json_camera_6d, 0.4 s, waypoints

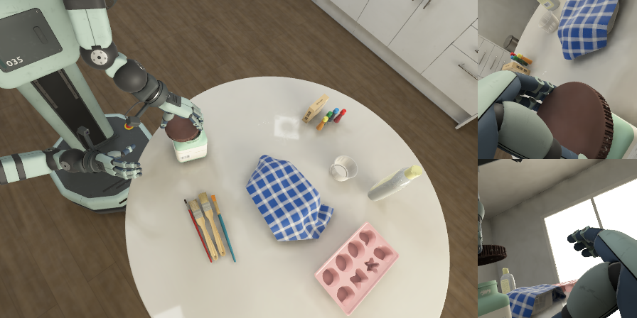R -283 -11 773, 91 -27 32, 41 44 -80, 81, tips 13 -28 93, 18 106 93, 3 107 94, -10 107 91. L -157 -91 757, -11 45 89, -99 1 -12, 81, tips 12 12 103, 18 -90 104, 3 -88 105, -11 -84 102. Camera 833, 12 -42 -90
{"right": {"position": [-0.283, -0.011, 0.773], "rotation": [-0.077, -0.860, -0.505, 0.407, 0.436, -0.803], "gripper": 0.081, "thumb": [0.013, -0.028, 0.093], "index": [0.018, 0.106, 0.093], "middle": [0.003, 0.107, 0.094], "ring": [-0.010, 0.107, 0.091]}, "left": {"position": [-0.157, -0.091, 0.757], "rotation": [0.061, 0.895, -0.441, -0.993, 0.008, -0.121], "gripper": 0.081, "thumb": [0.012, 0.012, 0.103], "index": [0.018, -0.090, 0.104], "middle": [0.003, -0.088, 0.105], "ring": [-0.011, -0.084, 0.102]}}

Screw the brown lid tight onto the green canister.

{"right": {"position": [-0.276, -0.025, 0.798], "rotation": [0.120, -0.711, -0.693, 0.400, 0.673, -0.622], "gripper": 0.081, "thumb": [0.013, -0.028, 0.093], "index": [0.018, 0.106, 0.093], "middle": [0.003, 0.107, 0.094], "ring": [-0.011, 0.107, 0.091]}, "left": {"position": [-0.143, -0.103, 0.769], "rotation": [0.255, 0.875, -0.412, -0.963, 0.190, -0.194], "gripper": 0.073, "thumb": [0.012, -0.009, 0.107], "index": [0.017, -0.079, 0.107], "middle": [0.004, -0.081, 0.106], "ring": [-0.010, -0.079, 0.103]}}
